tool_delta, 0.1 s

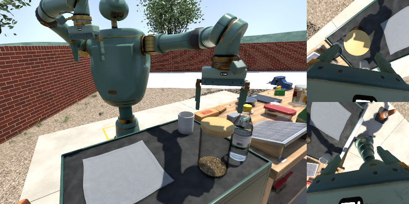R -265 39 644, 0 100 0, -96 0 28, 110. L 193 185 434, -1 100 1, -96 -1 28, 110. Camera 420, -1 35 94, 100 4 0

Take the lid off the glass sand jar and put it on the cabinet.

R500500500 L500501500500500500500
